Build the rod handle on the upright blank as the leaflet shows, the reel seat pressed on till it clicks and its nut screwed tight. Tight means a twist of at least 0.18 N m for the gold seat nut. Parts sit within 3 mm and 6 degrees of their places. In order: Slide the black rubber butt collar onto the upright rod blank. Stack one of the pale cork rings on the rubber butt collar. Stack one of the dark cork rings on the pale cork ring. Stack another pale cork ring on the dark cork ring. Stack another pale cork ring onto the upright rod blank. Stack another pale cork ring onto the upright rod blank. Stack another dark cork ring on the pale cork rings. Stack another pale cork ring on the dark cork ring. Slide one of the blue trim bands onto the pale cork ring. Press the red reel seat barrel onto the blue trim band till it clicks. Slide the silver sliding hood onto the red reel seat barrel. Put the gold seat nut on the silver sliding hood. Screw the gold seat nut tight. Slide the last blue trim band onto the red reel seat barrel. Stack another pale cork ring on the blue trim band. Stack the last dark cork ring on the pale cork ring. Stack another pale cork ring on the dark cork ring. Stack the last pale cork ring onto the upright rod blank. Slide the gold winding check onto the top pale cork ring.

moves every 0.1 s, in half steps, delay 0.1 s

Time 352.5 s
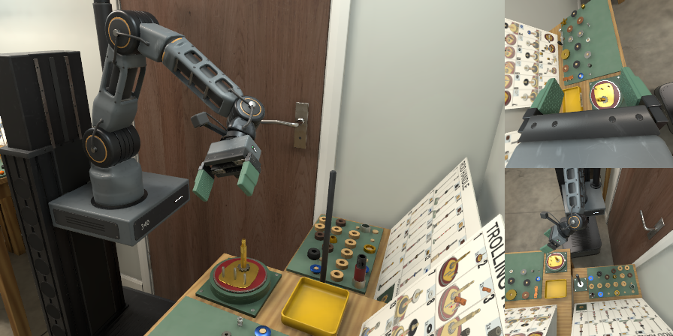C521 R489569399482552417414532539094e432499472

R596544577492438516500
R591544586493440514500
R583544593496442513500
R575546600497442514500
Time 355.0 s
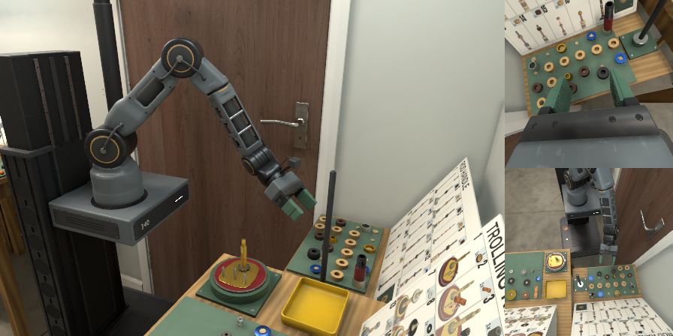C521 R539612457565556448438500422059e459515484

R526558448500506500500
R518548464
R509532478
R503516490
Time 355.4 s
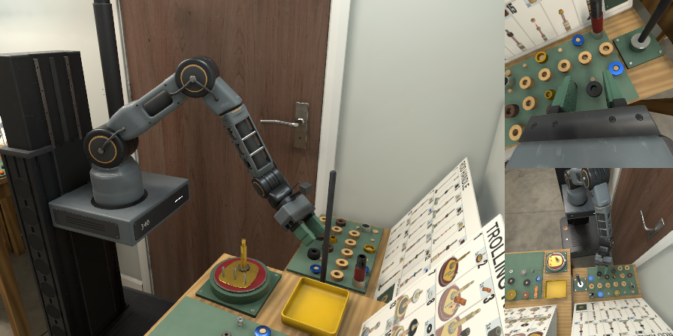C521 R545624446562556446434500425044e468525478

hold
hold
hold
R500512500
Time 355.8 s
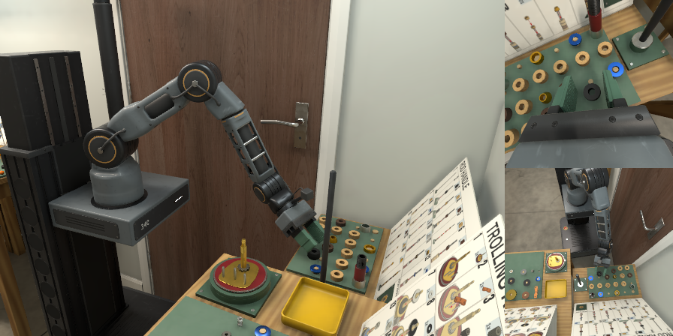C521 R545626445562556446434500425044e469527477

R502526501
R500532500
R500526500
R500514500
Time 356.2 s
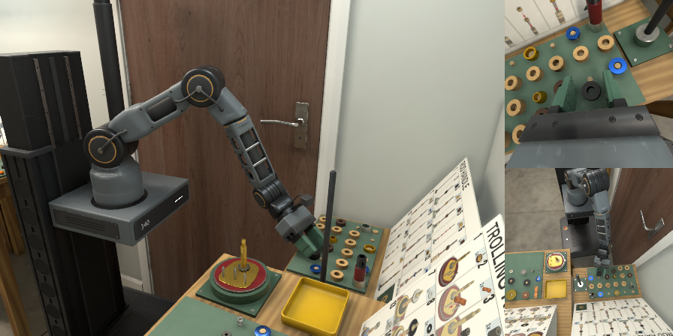C521 R545632445562556446434500425044e471530477

R500504500
hold
R500500500500500500460
R500500500500500500460
R500502500500500500460
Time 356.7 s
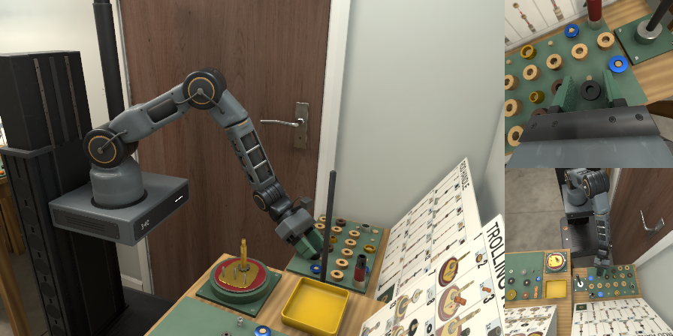C521 R545633445562556445434500425044e472531477

hold
hold
R500500500500500500464
hold
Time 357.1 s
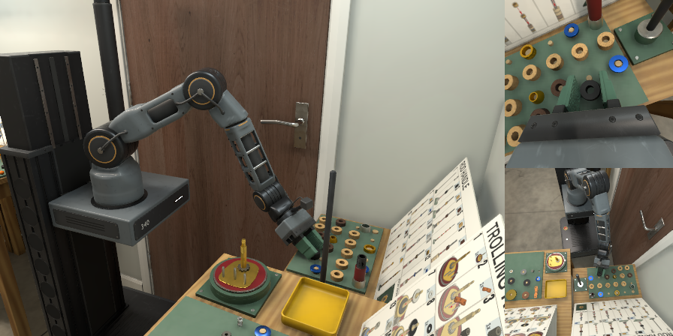C521 R545633445562556445434500425033e472531477

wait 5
R498480499
R499458497500502500500
R496430491500504500500
R492412485500506500500
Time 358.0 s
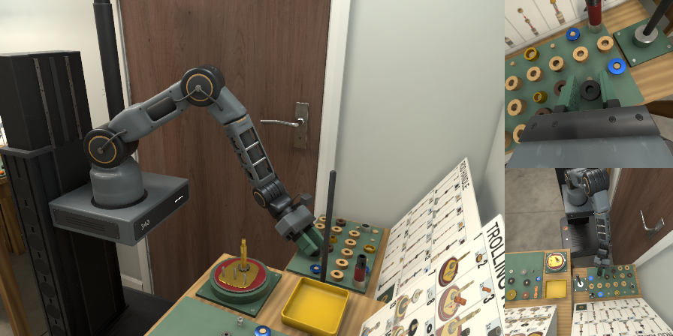C521 R545629445562556445434500425033e470528477

R490398479500508500500
R491394473500510500500
R492394471500510500500
R491394469500510500500
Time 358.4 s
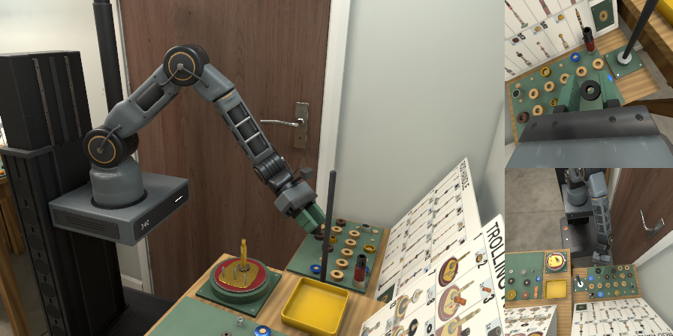C521 R543608440559556442430500429033e460516477

R493394470499510502500
R493396470499510502500
R492396471500510500500
R490396470500510500500
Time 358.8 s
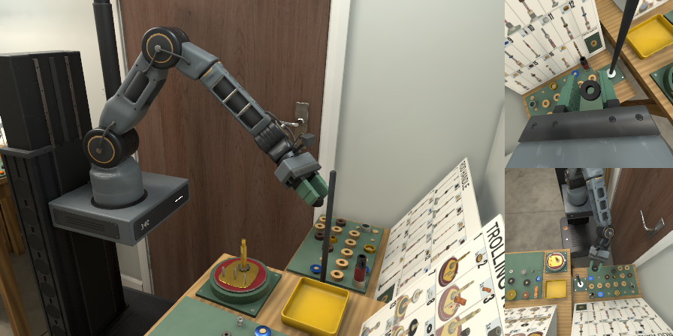C521 R541586434555556438425500434033e448506477

R492398467500510500500
R490402462500510500500
R489412450500510500500
R490428444500508500500
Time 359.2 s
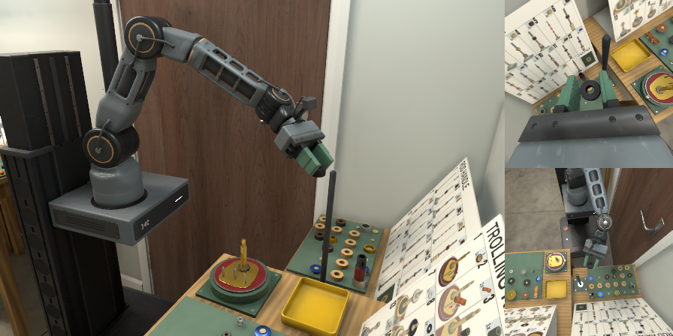C521 R539564427550556434420500440033e439501477

R493458447
R495486457
R496498476
hold
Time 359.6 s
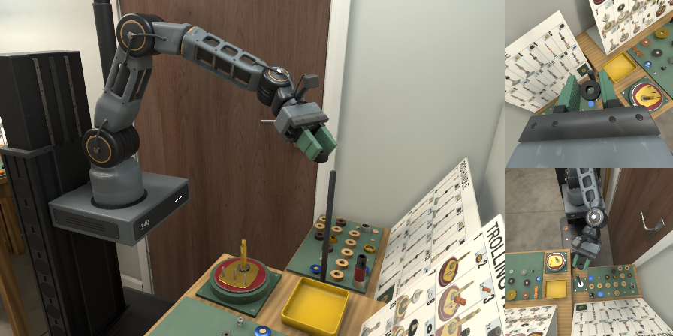C521 R538554416548556433418500442033e437500474

hold
hold
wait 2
R502502501
hold
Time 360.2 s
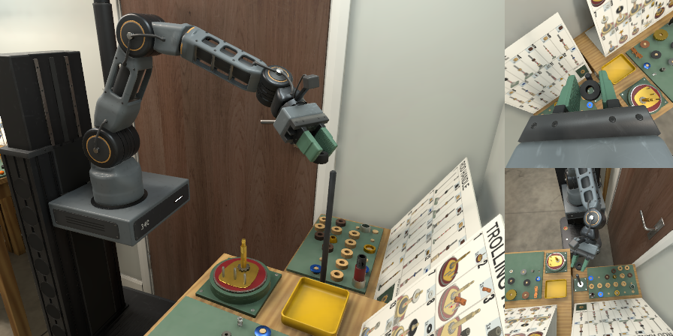C521 R537554415548556433418500442033e437500474

hold
hold
R512500486
R524502474
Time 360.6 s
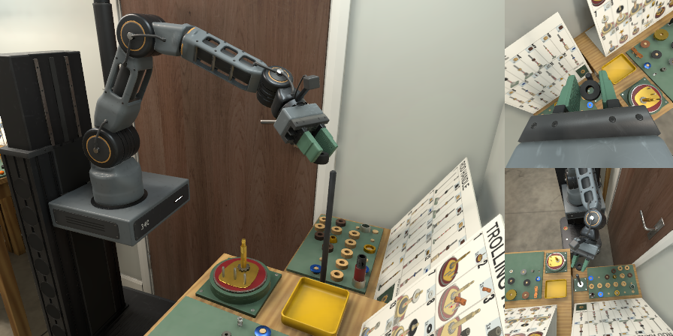C521 R538554415548556433418500442033e437500474

R528508471
R523510476498500499500
R513514484
R504516493
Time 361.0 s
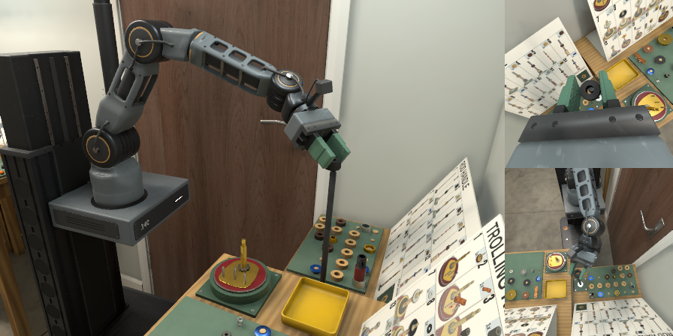C521 R543556410548556432418500442033e442503471

R500510500
hold
R500500500
hold
R500502500
R500514500
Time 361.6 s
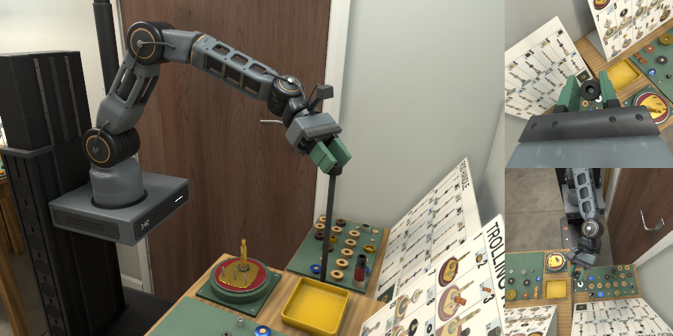C521 R543558409548556432418500442033e443504471

R500532500
R501556498
R503576499
R502596501
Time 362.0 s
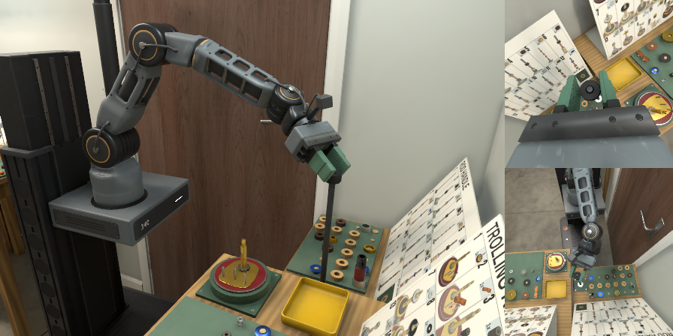C521 R543564409548556432418500443033e445505470

R500606500
R500608500
R500604500
R502604501
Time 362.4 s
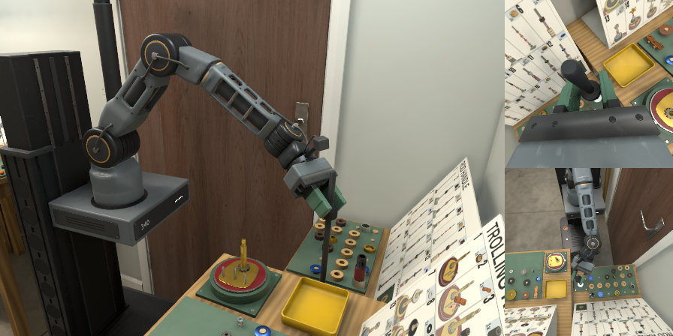C521 R543586409548556432418500443033e453511467

R501604503
R501604503
R499602502
R501594503
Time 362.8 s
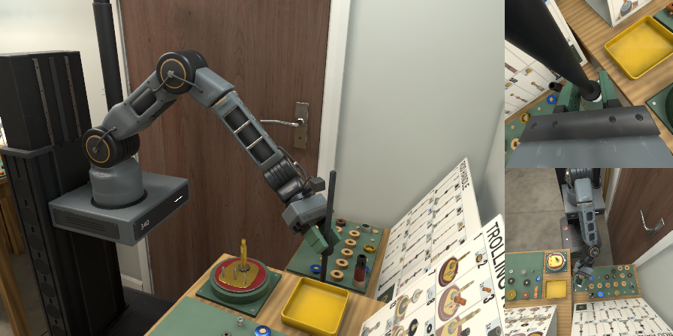C521 R543608409548556432418500442033e462521464

R504584504
R504562504
R503542504499500502515
R503522504502500501510
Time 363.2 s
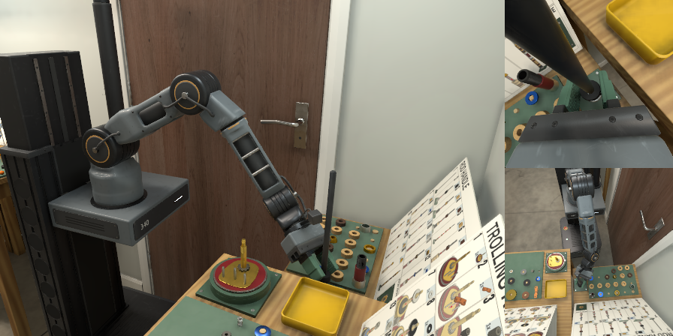C521 R543625409547555431418499443033e469532462

hold
R503502504
hold
hold
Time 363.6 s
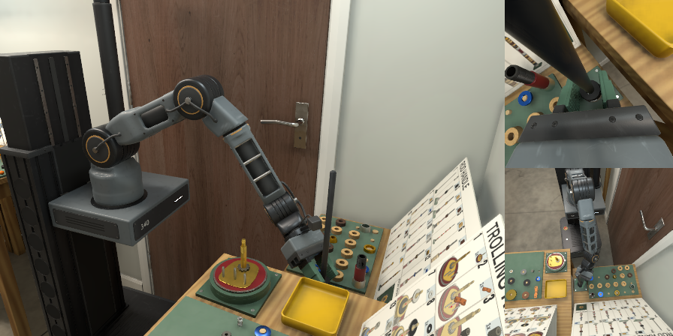C521 R543628409547555431418499443033e470534461

hold
hold
R500496496
hold
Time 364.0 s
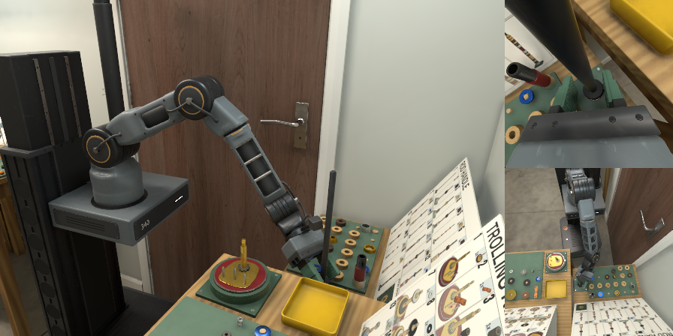C521 R544628410547556432418499443043e470534462

hold
R500500500
hold
hold
hold
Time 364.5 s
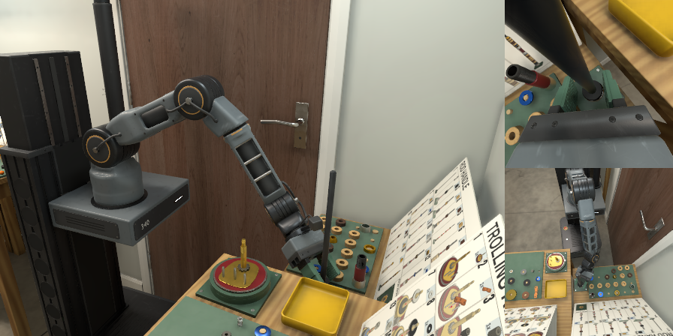C521 R544628410547556432418500443043e470534461

R498500499
hold
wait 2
R492488512
R479476528
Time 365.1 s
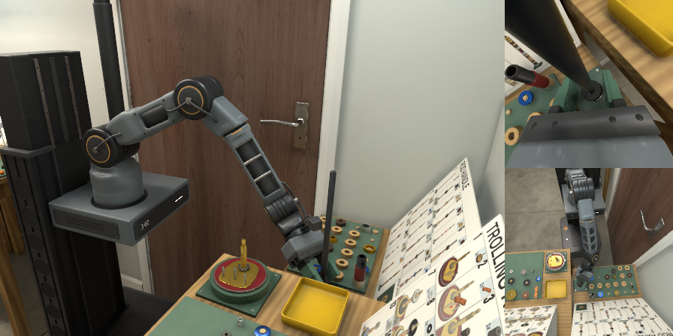C521 R544628409547556432418499443043e470534461

R467462548
R462454557500498500503
R482458554502488501500
R512470539502476501500
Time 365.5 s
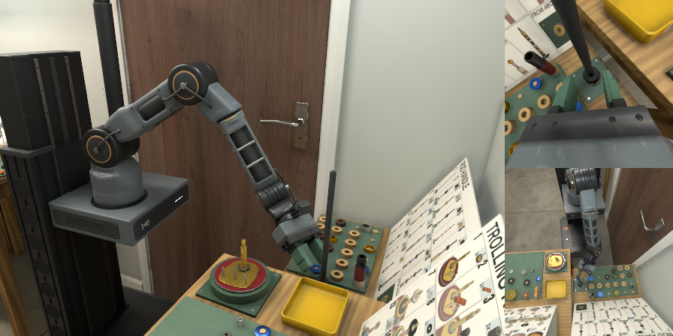C521 R538621418548556432418500442043e465525467

R541486521500468500500
R557500506500464500496
R569524501500466500500
R571540502500470500500
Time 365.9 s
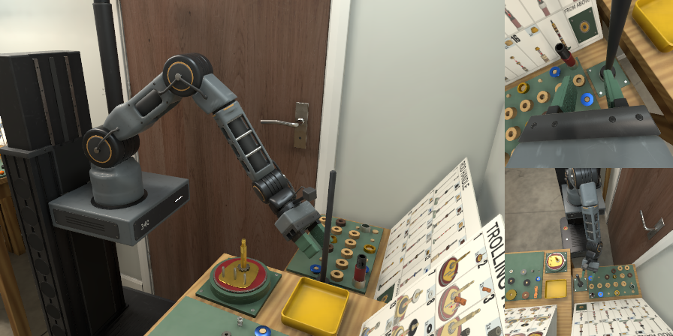C521 R544617424561556444432500426046e464522467

R553546502500480500505
R531538500501490498514
R514522498
R505508498500500500500
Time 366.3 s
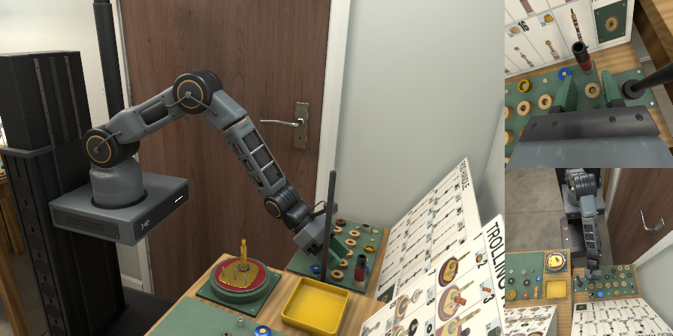C521 R555625424569556454444500417041e469532464

R500500500500500500495
hold
hold
hold
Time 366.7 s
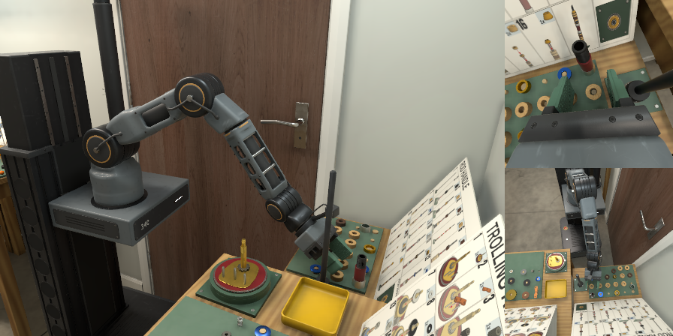C521 R556626424569556454444500417052e470533464

hold
hold
R499514497
R500526496
